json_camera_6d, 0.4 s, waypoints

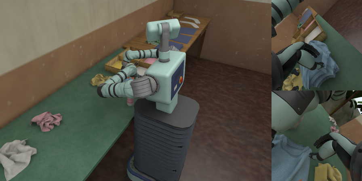R -105 -89 1603, -2 80 60, -56 49 -67, 27, tips 13 19 104, 17 59 105, 3 59 105. L 3 -64 1593, -1 81 59, -29 56 -77, 28, tips 12 -20 105, 18 -60 105, 3 -60 105. Base. Camera 1016, 2 -80 -60
{"right": {"position": [-0.105, -0.089, 1.603], "rotation": [0.830, 0.348, -0.435, -0.557, 0.488, -0.672], "gripper": 0.027, "thumb": [0.013, 0.019, 0.104], "index": [0.017, 0.059, 0.105], "middle": [0.003, 0.059, 0.105]}, "left": {"position": [0.003, -0.064, 1.593], "rotation": [0.958, 0.180, -0.224, -0.287, 0.564, -0.774], "gripper": 0.028, "thumb": [0.012, -0.020, 0.105], "index": [0.018, -0.060, 0.105], "middle": [0.003, -0.060, 0.105]}, "base": [0.000, 0.000, 0.000]}

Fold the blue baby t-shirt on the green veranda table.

{"right": {"position": [-0.104, -0.086, 1.604], "rotation": [0.836, 0.341, -0.430, -0.548, 0.491, -0.677], "gripper": 0.028, "thumb": [0.013, 0.018, 0.105], "index": [0.017, 0.059, 0.105], "middle": [0.003, 0.059, 0.105]}, "left": {"position": [0.004, -0.063, 1.595], "rotation": [0.956, 0.183, -0.227, -0.292, 0.565, -0.772], "gripper": 0.028, "thumb": [0.012, -0.019, 0.105], "index": [0.018, -0.060, 0.106], "middle": [0.003, -0.060, 0.106]}, "base": [0.000, 0.000, 0.000]}
